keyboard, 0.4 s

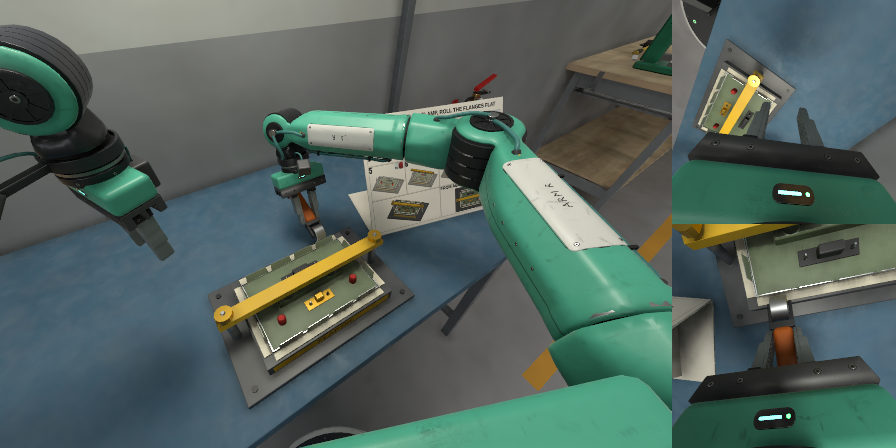R -66 451 474, 19 94 -29, -84 0 -54, 28. L -257 285 245, 0 100 0, -86 0 51, 41. Base. Head -10 45. Camera 1396, 0 71 70, 100 0 0

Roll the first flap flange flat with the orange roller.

R> d3 r1 s3 x28
